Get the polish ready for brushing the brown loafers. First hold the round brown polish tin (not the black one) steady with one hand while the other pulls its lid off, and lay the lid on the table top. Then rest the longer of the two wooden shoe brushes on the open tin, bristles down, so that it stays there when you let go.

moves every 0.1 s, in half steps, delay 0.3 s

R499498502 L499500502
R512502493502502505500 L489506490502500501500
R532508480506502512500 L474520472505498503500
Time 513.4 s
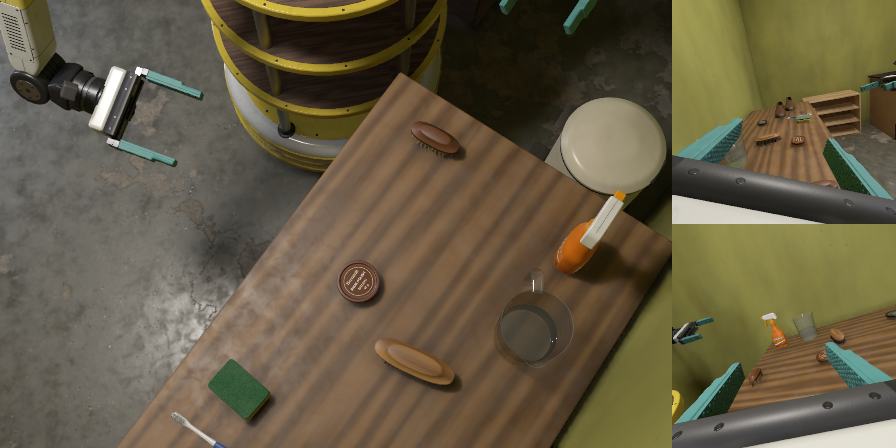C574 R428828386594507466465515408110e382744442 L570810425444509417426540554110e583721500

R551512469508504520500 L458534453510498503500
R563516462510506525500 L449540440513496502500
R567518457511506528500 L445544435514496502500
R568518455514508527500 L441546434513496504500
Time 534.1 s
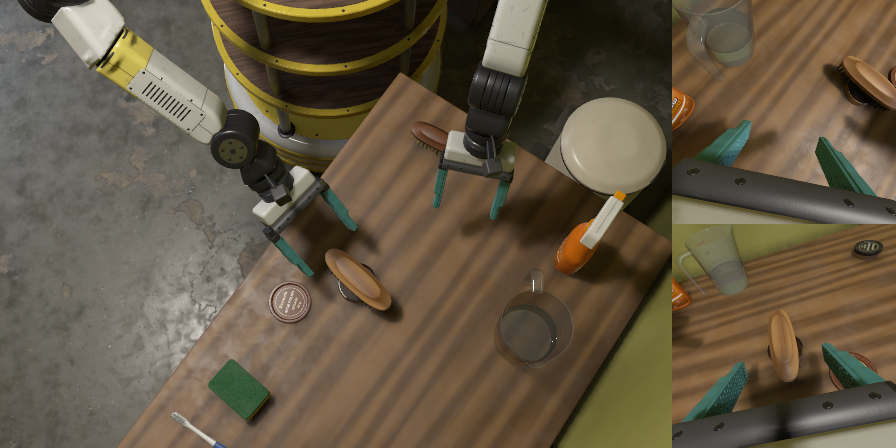C574 R485858343554568450432499426101e389765422 L545855359491591459402500522088e563731449

hold
hold
hold
hold
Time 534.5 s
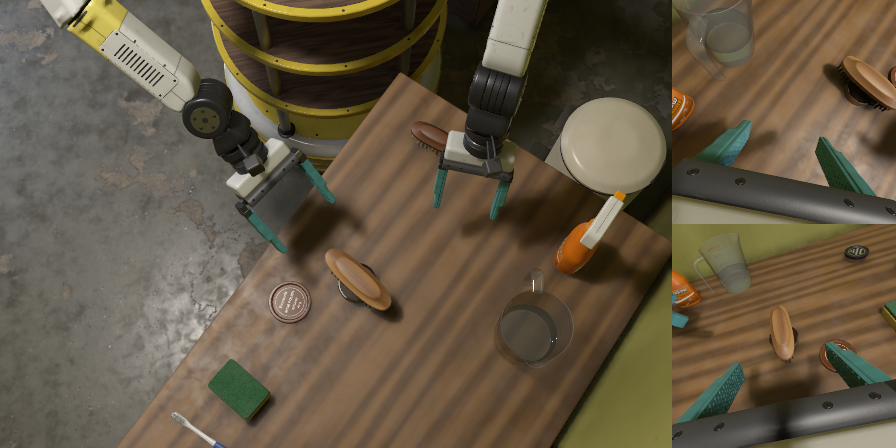C574 R476850351554568450432499426110e383755432 L545855359491591459402500522088e563731449

hold
hold
hold
hold
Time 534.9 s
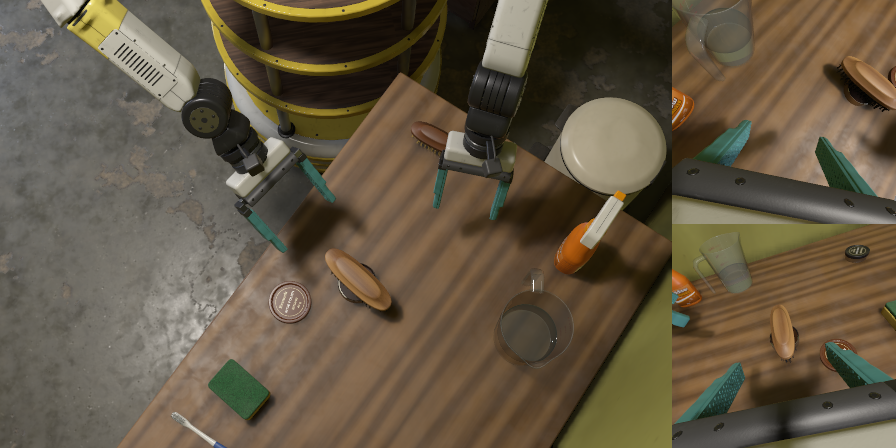C574 R476851351554568450432499426110e384755432 L545855359491591459402500522088e563731449

hold
hold
hold
hold
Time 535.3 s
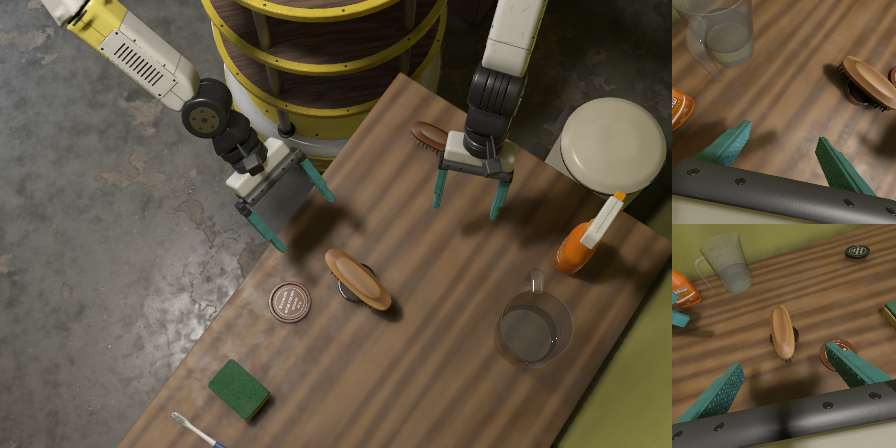C574 R476851351554568450432499426110e384755432 L545855359491591459402500522088e563731449

hold
hold
hold
hold
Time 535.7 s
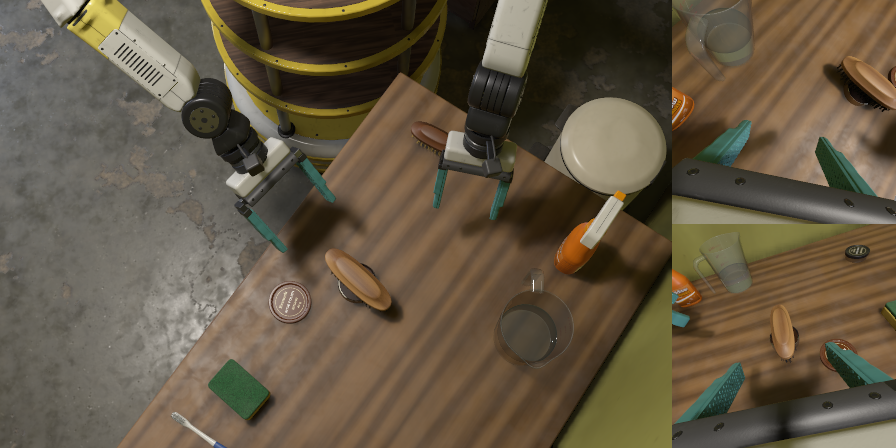C574 R476851351554568450432499426110e384755432 L545855359491591459402500522088e563731449

done
